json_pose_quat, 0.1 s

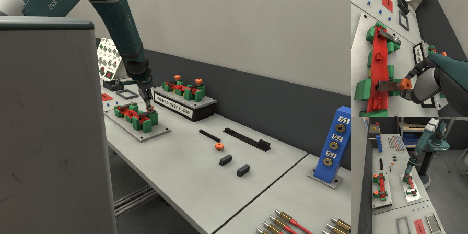R 493 -479 86, -11 -18 -98, 85 -53 0, 12, tips 11 28 124, 18 65 125, 6 45 63. Base. Camera -302 -76 445, 75 -51 -42, -55 -83 3
{"arm": {"position": [0.493, -0.479, 0.086], "rotation": [0.052, 0.870, 0.481, -0.094], "gripper": 0.012, "thumb": [0.011, 0.028, 0.124], "index": [0.018, 0.065, 0.125], "middle": [0.006, 0.045, 0.063]}, "base": [0.000, 0.000, 0.000]}

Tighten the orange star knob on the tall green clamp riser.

{"arm": {"position": [0.494, -0.477, 0.087], "rotation": [0.042, 0.884, 0.460, -0.077], "gripper": 0.000, "thumb": [0.023, 0.060, 0.111], "index": [0.020, 0.036, 0.112]}}
